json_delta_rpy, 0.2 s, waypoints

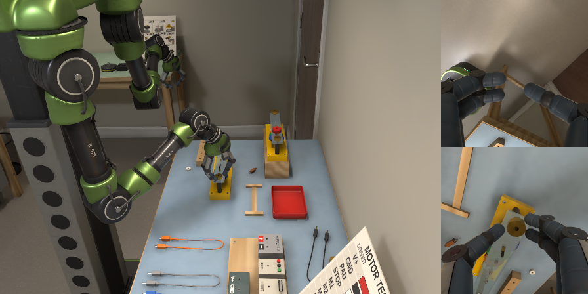R 376 68 100, 0 0 -100, -87 -50 0, 27, tips 0 -22 145, 12 22 147, -12 22 147. L 100 759 142, 0 0 -100, 85 53 0, 22, tips 0 20 130, 12 -19 130, -12 -19 131. Base. Camera 499 -1005 851, -9 85 -51, 100 7 -5

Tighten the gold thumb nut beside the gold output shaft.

{"right": {"position": {"x": -0.1, "y": 0.0, "z": 0.0}, "grip": 0.14, "thumb": {"thumb_x": 0.0, "thumb_y": 4.9, "thumb_z": 0.0}, "index": {"index_x": 0.0, "index_y": -4.9, "index_z": 0.0}, "middle": {"middle_x": 0.0, "middle_y": -5.9, "middle_z": -0.5}}, "left": {"position": {"x": 0.1, "y": -0.1, "z": 0.0}, "grip": 0.18, "thumb": {"thumb_x": 0.0, "thumb_y": 0.1, "thumb_z": -0.1}, "index": {"index_x": 0.0, "index_y": -0.1, "index_z": -0.1}, "middle": {"middle_x": 0.0, "middle_y": -0.1, "middle_z": -0.1}}}
